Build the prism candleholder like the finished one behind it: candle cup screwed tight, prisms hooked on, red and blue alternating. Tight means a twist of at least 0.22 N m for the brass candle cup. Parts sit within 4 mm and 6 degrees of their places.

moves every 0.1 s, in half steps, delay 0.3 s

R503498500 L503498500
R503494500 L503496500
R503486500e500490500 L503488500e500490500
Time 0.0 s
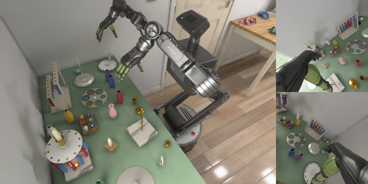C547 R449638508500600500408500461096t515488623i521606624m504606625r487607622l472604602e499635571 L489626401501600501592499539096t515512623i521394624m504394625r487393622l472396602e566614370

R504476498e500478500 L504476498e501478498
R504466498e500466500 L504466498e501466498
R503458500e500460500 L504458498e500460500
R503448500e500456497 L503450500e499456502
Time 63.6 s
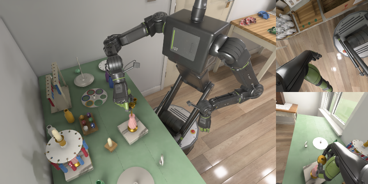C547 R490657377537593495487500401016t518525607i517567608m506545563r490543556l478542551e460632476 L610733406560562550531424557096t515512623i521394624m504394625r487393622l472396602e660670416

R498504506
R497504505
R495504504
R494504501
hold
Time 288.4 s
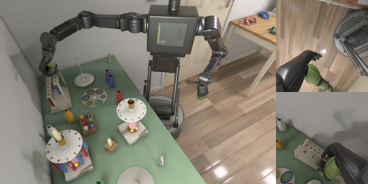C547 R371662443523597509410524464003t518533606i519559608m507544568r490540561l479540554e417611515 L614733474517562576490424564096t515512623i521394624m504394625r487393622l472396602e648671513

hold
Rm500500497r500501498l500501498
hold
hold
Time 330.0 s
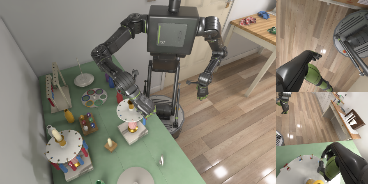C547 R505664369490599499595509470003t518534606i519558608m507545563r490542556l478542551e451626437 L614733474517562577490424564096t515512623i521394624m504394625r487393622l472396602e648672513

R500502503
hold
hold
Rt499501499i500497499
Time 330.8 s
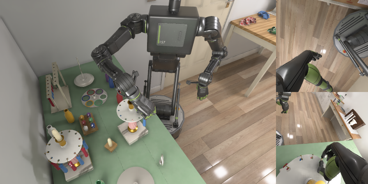C547 R506665369490599499595509470003t518534606i518558608m507545563r490542556l478542551e451626437 L614733474517562576490424564096t515512623i521394624m504394625r487393622l472396602e648672513

Rt499492502m500499506r500497503l501498505
R499500502i499503500r500499506l500499503
Rt500496500m500500506r500499504l501498504
R499496502m500500505r500499503l501498503
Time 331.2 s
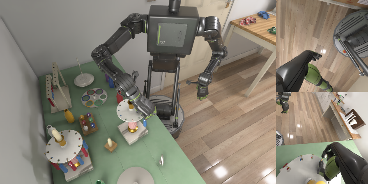C547 R506665369490599499595509470008t518530606i518563608m507545564r490542557l478542551e451626437 L614733474517562576490424564096t515512623i521394624m504394625r487393622l472396602e648672513

R500490500r500500502
R503484500t500501500m500500503r500500502l500500502
R504482501t500504500r500500502e501488498
R502486501r500500502l500500501e500486497
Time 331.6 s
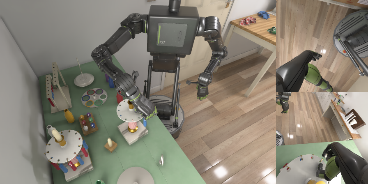C547 R505665369490599499595510470015t517525606i517566608m507544571r490540562l479539556e451626437 L614733474517562576490424564096t515512623i521394624m504394625r487393622l472396602e648672513

R502492501l500500501
Rr500501501l500500501
hold
hold
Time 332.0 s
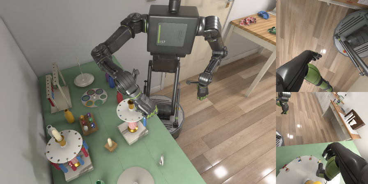C547 R506662369490599499595509470013t517527606i517566608m507544574r490539565l479539558e451624437 L614733474517562577490424564096t515512623i521394624m504394625r487393622l472396602e648671513

hold
hold
hold
hold
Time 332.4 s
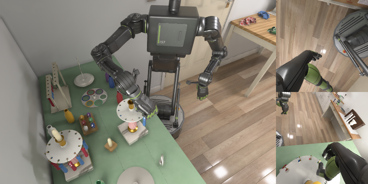C547 R506662369490599499595509470011t517528606i517566608m507544574r490540565l478539559e451624437 L614733474517562576490424564096t515512623i521394624m504394625r487393622l472396602e648672513

hold
hold
hold
hold
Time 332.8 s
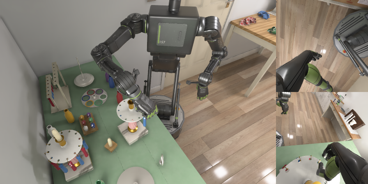C547 R506662369490599499595509470011t517528606i517566608m507544574r490540566l478539559e451624437 L614733474517562577490424564096t515512623i521394624m504394625r487393622l472396602e648672513

hold
R483494490500506500500
R463490476500512500500
R440486470500520500500
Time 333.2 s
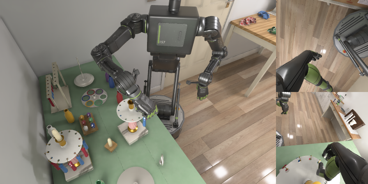C547 R506662369490599499595509470011t517528606i517566608m507544574r490540566l478539559e451624437 L614733474517562577490424564096t515512623i521394624m504394625r487393622l472396602e648672513

R424484473502526501500
R408484481500532503500
R399486490500536503500
R394486498502538501500
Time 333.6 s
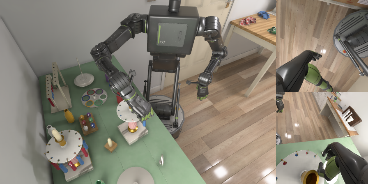C547 R499661364490599500592509462011t517528606i517566608m507544574r490540566l478539559e450623437 L614733474517562577490424564096t515512623i521394624m504394625r487393622l472396602e648672513

R392488507502538501500e456488537
R395490516500536503500e454486541
R397490520500536503500e456488545
R397490524503538502500
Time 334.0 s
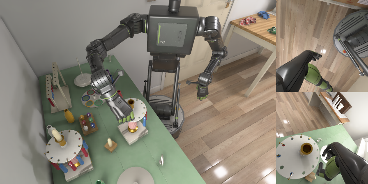C547 R477658362490599505579511440011t517528606i517566608m507544574r490540566l478539559e443621442 L614733474517562577490424564096t515512623i521394624m504394625r487393622l472396602e648672513

R399492528503538502500
R400494534502536501500
R402494538502536501500
R402494541502538501500
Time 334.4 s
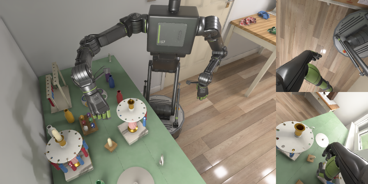C547 R454656366490599509559513420011t517528606i517566608m507544574r490540566l478539559e434618452 L614733474517562577490424564096t515512623i521394624m504394625r487393622l472396602e648671513

R403494544503538502500
R403494546503536502500
R406496549503536500500e476486547
R407498551503538500500
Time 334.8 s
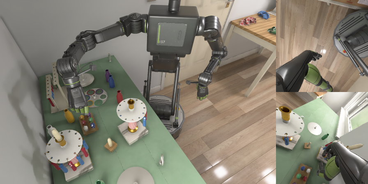C547 R432655374493599513534514407011t517528606i517566608m507544574r490540566l478539559e426618462 L614733474517562576490424564096t515512623i521394624m504394625r487393622l472396602e648671513

R410496554502538501500
R411498557502536501500
R412498558503536500500
R414500562503538500500
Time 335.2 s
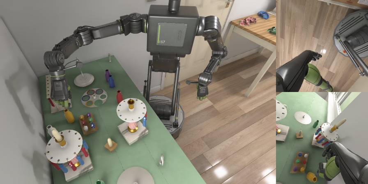C547 R411655385498599516506516402011t517528606i517566608m507544574r490540566l478539559e421615473 L614733474517562576490424564096t515512623i521394624m504394625r487393622l472396602e648671513

R415500564503538500500
R418500567503538500500
R421502569503536500500
R422504572503536500500
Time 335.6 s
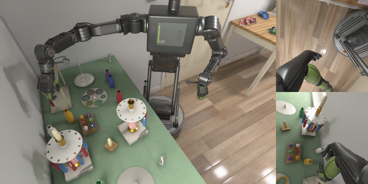C547 R391655398503598518479518404011t517528606i517566608m507544574r490540566l478539559e418615482 L614733474517562576490424564096t515512623i521394624m504394625r487393622l472396602e648671513

R424506571503536500500
R428508574503538500500
R433508577502538501500
R435512581502538501500
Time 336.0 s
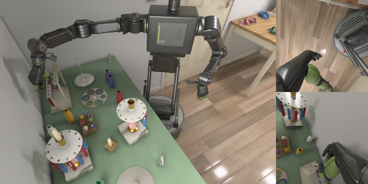C547 R373656414510598518453520414011t517528606i517566608m507544574r490540566l478539559e417614490 L614733474517562576490424564096t515512623i521394624m504394625r487393622l472396602e648671513

R438516586501536498500
R444522588501536498500
R452528588503538500500
R462538584501534498500
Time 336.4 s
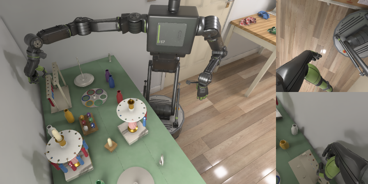C547 R358659431515598515430522431011t517528606i517566608m507544574r490540566l478539559e416613497 L614733474517562576490424564096t515512623i521394624m504394625r487393622l472396602e648671513

R473548579501530498500
R487554562501522498500
R498556540500514500500
R502550521502508501500
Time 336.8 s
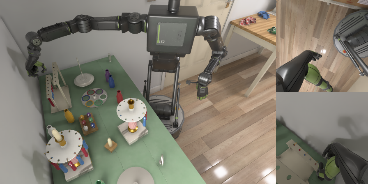C547 R347666450521597511415523453011t517528606i517566608m507544574r490540566l478539559e416612505 L614733474517562576490424564096t515512623i521394624m504394625r487393622l472396602e648671513

R501538508
R503520500
R502504497500500500500
hold
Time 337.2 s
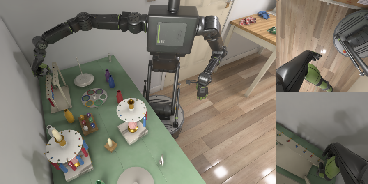C547 R346678460523597509410524464011t517528606i517566608m507544574r490540566l478539559e416611509 L614733474517562576490424564096t515512623i521394624m504394625r487393622l472396602e648671513

hold
R503498500
hold
R500500497
R497506493
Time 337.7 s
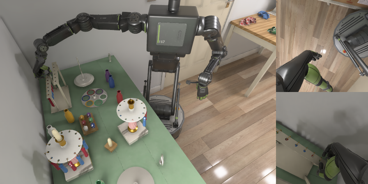C547 R346680460523597509410524464011t517528606i517566608m507544574r490540566l478539559e416612509 L614733474517562576490424564096t515512623i521394624m504394625r487393622l472396602e648671513

R499508492
R501510496
hold
R503502500
hold
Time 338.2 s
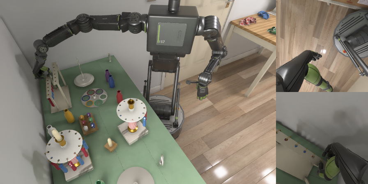C547 R345682460523597509410524464011t517528606i517566608m507544574r490540566l478539559e416613507 L614733474517562576490424564096t515512623i521394624m504394625r487393622l472396602e648671513

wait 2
R501498498
hold
R501500498
R501502498
hold
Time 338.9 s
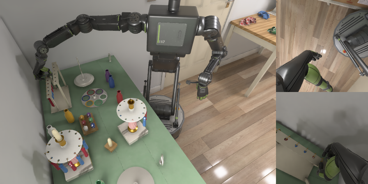C547 R345683459523597509410524464012t517528606i517566608m507544574r490540566l478539559e416613507 L614733474517562576490424564096t515512623i521394624m504394625r487393622l472396602e648671513

hold
Rt501504501i501495500
hold
Ri501494500
R502502497t500503500i500494499
Rt500502500i500495499
Rt500498501i501495500
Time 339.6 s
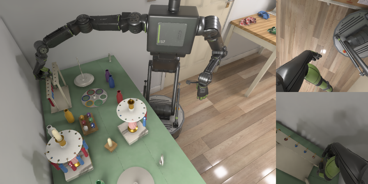C547 R345683460523597509410524464008t517530606i518563608m507544574r490540566l478539559e416613507 L614733474517562576490424564096t515512623i521394624m504394625r487393622l472396602e648671513

Rt500499500i500498499
Rt501502499i501496498m500500497r500500498l501501498
Rt501504499i501496497r500500497
R503500500t501505499i501495497m500500497l501501497
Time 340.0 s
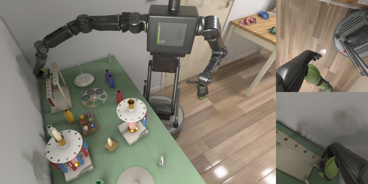C547 R345683459523597509410524464005t517531606i518558608m507544574r490540566l478539559e416613507 L614733474517562576490424564096t515512623i521394624m504394625r487393622l472396602e648671513

R503500500t500502500i501495498m500500497r500500497
Rm500500497r500500497l500500498
R502498497m500500497l500500498
R502494497m500500497r499501498l500500498
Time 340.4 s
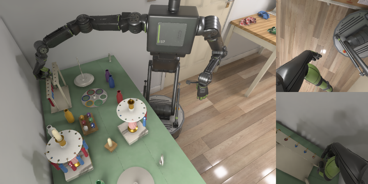C547 R345683459522597509410524464003t518533606i519559608m507544571r491540563l479540557e416613507 L614733474517562576490424564096t515512623i521394624m504394625r487393622l472396602e648671513

R503492500
R503494500t499503498i500494497m500500497r500501498l500501498
hold
Ri501495497m500500497r500501498l500501498
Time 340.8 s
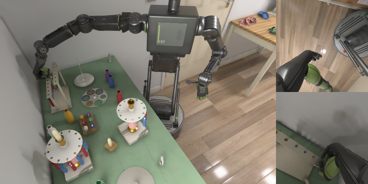C547 R345683459523597509410524464003t518533607i519558609m507544568r490540560l479540554e416613507 L614733474517562576490424564096t515512623i521394624m504394625r487393622l472396602e648671513

hold
R503494500
R503486500m500501499r500501498l500501499
R500484497
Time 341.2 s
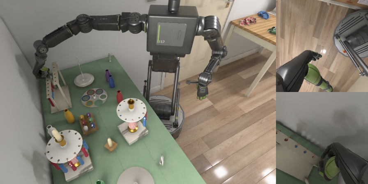C547 R345682459523597509410524464003t518533607i518558609m507544565r490541558l479541553e416613507 L614733474517562576490424564096t515512623i521394624m504394625r487393622l472396602e648671513

R496486495
R490490493
R481494492
R481490489
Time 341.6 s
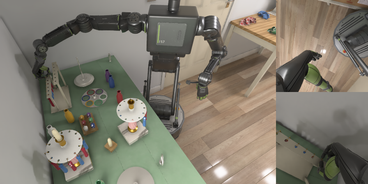C547 R345680459523597509410524464003t518533607i519558608m507545563r490543556l478542551e416613507 L614733474517562576490424564096t515512623i521394624m504394625r487393622l472396602e648671513

R485480490
R492466494
R497454498
R500442500
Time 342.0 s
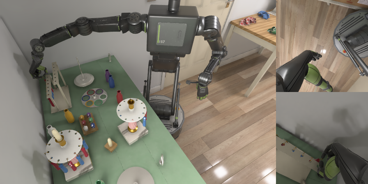C547 R341679458523597509410525464003t518533607i519558608m507545563r490543556l478542551e416615501 L614733474517562576490424564096t515512623i521394624m504394625r487393622l472396602e648671513

R503432500
R503426500
R502426497
R506434492500498500500
